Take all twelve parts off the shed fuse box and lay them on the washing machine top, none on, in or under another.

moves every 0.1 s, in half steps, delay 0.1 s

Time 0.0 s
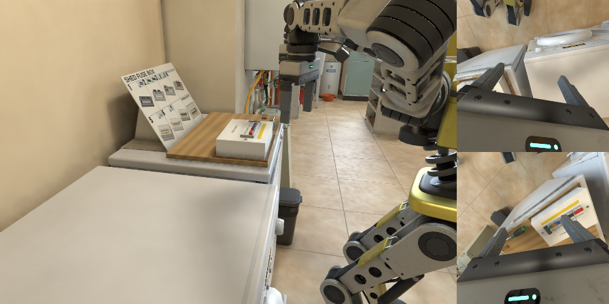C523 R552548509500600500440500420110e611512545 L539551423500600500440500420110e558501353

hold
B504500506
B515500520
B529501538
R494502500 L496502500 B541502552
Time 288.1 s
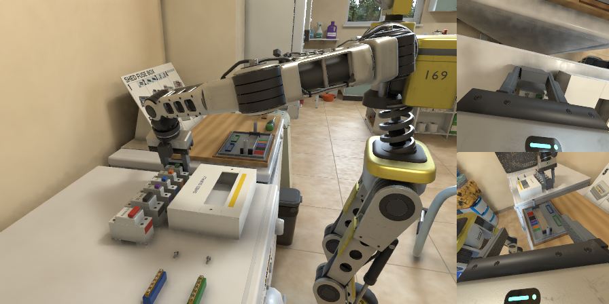C523 R540559538462537415409500541110e632529586 L461597443507595530597500476051e513527384

hold
hold
L500502500500500500515
hold
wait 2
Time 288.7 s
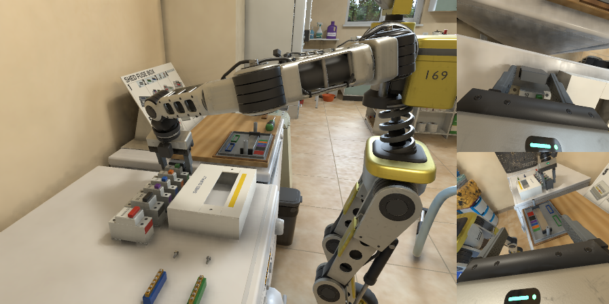C523 R540559538462537415409500541110e632529586 L461597443507595530597500476066e513527384

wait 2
L501496502
L502490501
L502480499
L499470498
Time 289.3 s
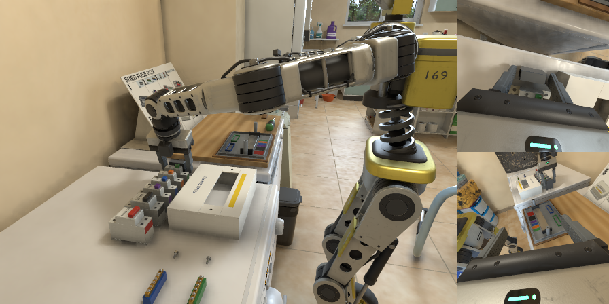C523 R540559538462537415409500541110e632529586 L462595443507595530597500477066e513526383

L499460498
L500454500
L502448499
L504446501
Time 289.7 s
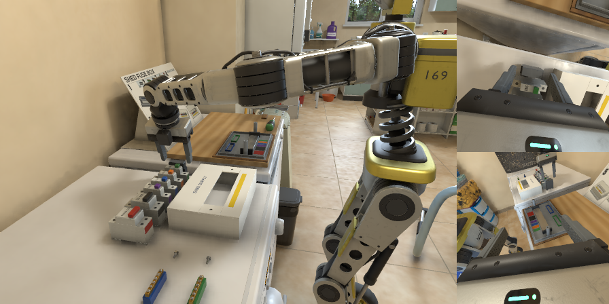C523 R540559538462537415409500541110e632529586 L462587443507595530597500477066e513523382

L508442498
L513442496500500500513
L525442493
L535444492500500500519e514472469
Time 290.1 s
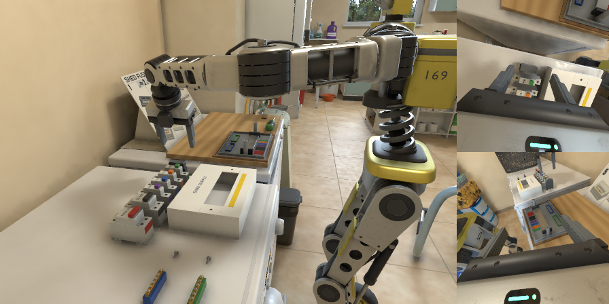C523 R540559538462537415409500541110e632529586 L465573442507595530597501477079e515517377

L545444489
L554444485499500498513
L562448482
L566450483502500499504
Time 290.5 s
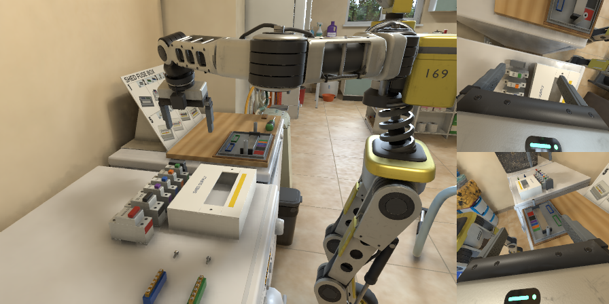C523 R540559538462537415409500541110e632529586 L474563440507595530597500477106e518513371

L566456485
L563458486
L554466487499502498500
L543472490
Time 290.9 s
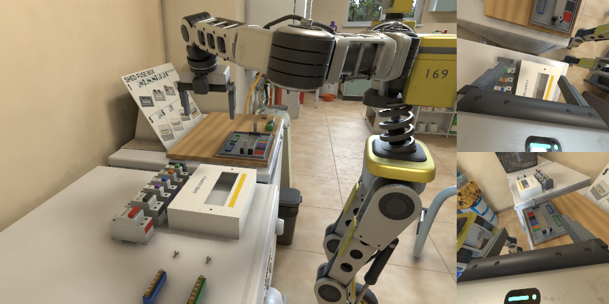C523 R540559538462537415409500541110e632529586 L489553436506595530597501477110e526511361

L529482492
L515488496
L508496498
hold
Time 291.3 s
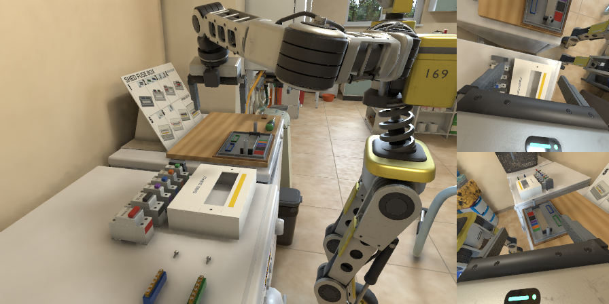C523 R540559538462537415409500541110e632529586 L493550435507595530597501476110e528510359

hold
hold
hold
hold
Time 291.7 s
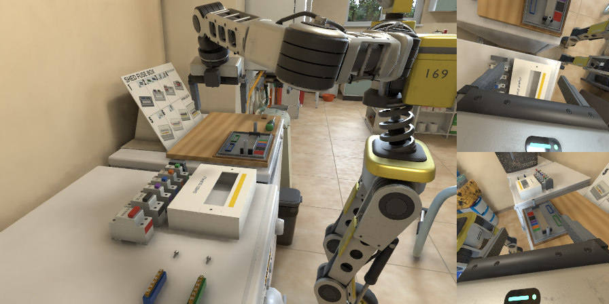C523 R540559538462537415409500541110e632529586 L494550435507595530597500476110e528510359

hold
hold
hold
hold
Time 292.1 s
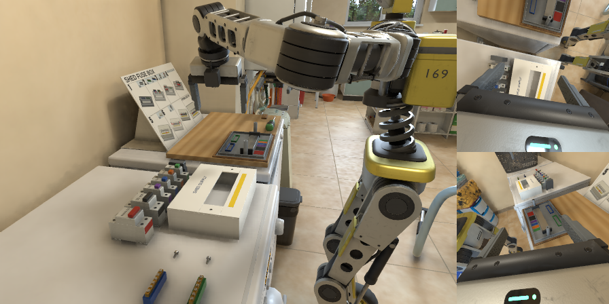C523 R540559538462537415409500541110e632529586 L494550435507595530597500476110e528510359

done
